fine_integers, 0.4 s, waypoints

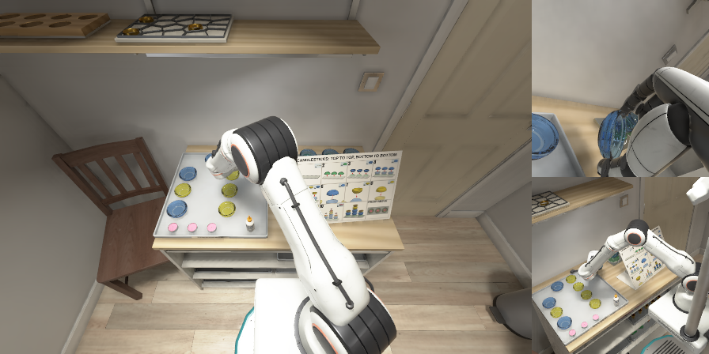R 717 142 117, 33 -43 -84, 59 -61 54, 55, tips 21 14 176, 21 116 178, 9 63 90, -14 60 80, -31 59 73. Base. Head 0 50. Camera 19 158 828, 64 0 -77, 0 -100 0
71678,14198,11700,24047,9483,2033,5466,2135,1377,17643,2130,11616,17804,882,6329,8960,-1436,5993,7989,-3079,5884,7256,0,0,0,-12,8808

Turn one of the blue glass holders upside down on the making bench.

72207,13009,11672,25481,6345,3697,3937,2158,2613,17643,2220,10328,17707,885,6331,8950,-1471,6042,7950,-2968,5801,7321,15,-2,0,-15,8808
